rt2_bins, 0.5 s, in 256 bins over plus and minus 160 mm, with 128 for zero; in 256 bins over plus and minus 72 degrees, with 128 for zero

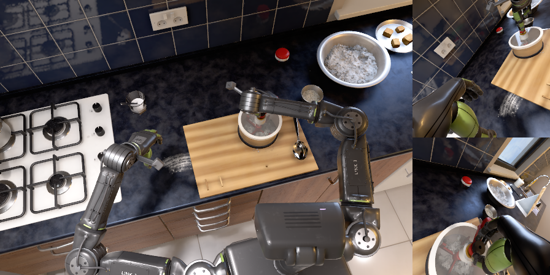R 559 -131 161, -1 1 -100, 52 -86 -1, 21, tips 15 29 124, 24 64 125, 6 64 125, -10 41 56, -22 41 51. L 462 283 239, 0 -5 -100, -86 51 -3, 73, tips 15 -2 125, 21 -90 125, 4 -91 125, -13 -91 121, -28 -90 109. Base. Camera -39 186 1263, 44 -7 -89, -25 -97 -4

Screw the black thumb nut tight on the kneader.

0 128 128 128 127 127 78 239 128 128 128 128 128 128 128 128 128 128 129 128 128 128 128 128 128 128 128 128 128 62 128 128 128 128 128 128 128 128 128 128 128 128 128 128 128 128 128 128
